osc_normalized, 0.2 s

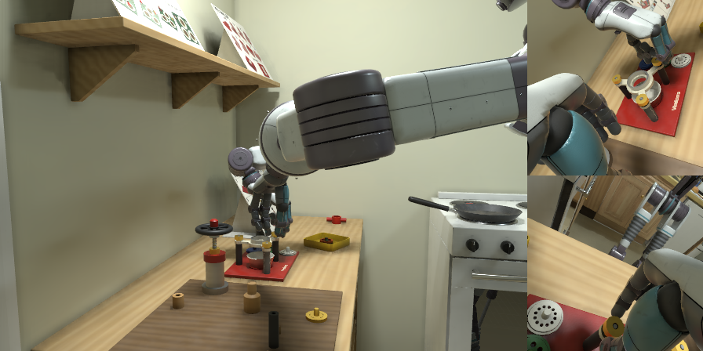R 755 -197 112, 0 -1 -100, -100 9 0, 15, tips 22 33 153, 23 82 154, 8 54 91. L 677 49 190, 0 0 -100, -80 60 0, 49, tips 21 -23 153, 30 -93 155, 6 -93 154. Base. Camera 281 1089 457, 37 -92 -12, -93 -37 -1

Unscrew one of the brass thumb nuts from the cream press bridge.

[0.000, 0.000, 0.000, 0.002, 0.003, -0.544, 0.68, 0.000, 0.000, 0.000, -0.002, 0.007, 0.004, 0.000, 0.000, 0.000, 0.000, 0.000, 0.000, 0.000, 0.000, 0.000, 0.17, 0.000, 0.000, 0.000, 0.000, 0.000, 0.000, 0.000, 0.000, 0.000, 0.000, 0.000, 0.000]
